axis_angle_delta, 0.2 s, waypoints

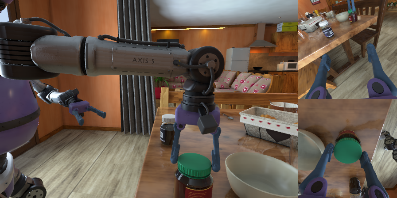R 410 -751 105, 0 0 -100, -53 85 0, 74. L 356 -257 85, 26 -92 -31, -96 -27 0, 100. Camera 119 -955 317, 60 77 -21, 79 -62 0

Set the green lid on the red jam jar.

right position: 0.1 0.1 0.0; rotation: 0.62 0.64 0.45 0.3; gripper: 9.6
left position: 0.0 0.0 0.0
